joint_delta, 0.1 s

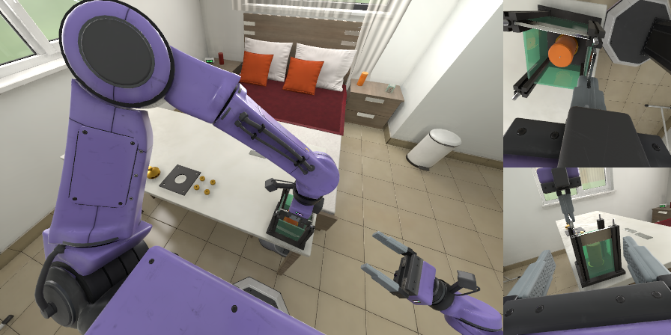R joints 124 111 24 121 151 65 -136, 356 -228 189, 28 96 4, 96 -28 0, 94. L joints 142 4 50 114 -26 -58 -4, 367 -7 203, 0 0 -100, -100 3 0, 3. Torso joints 758. Base. Camera 120 30 689, 58 25 -77, 40 -92 0

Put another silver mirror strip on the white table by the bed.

L503503502500504495500501 B500500500
